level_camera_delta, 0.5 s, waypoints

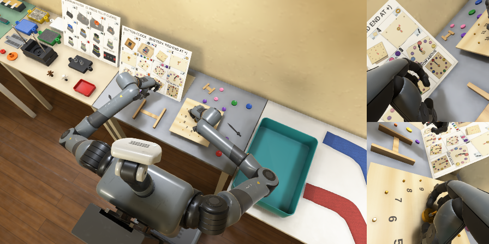R 29 1241 628, 1 100 -1, -49 2 87, 18, tips 17 22 107, 26 70 109, 6 44 75, -13 40 67. L -212 1174 764, 0 100 0, -70 0 -72, 12, tips 17 -27 107, 26 -66 109, 6 -44 75, -13 -40 67. Base. Camera 1283, -3 89 45, 100 4 0

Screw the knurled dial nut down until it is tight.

R498497502500455502501t500499500i500499500m500500500r500500499 L500500500500500500499t500500500i500500500m500500500r500501500 B500500500
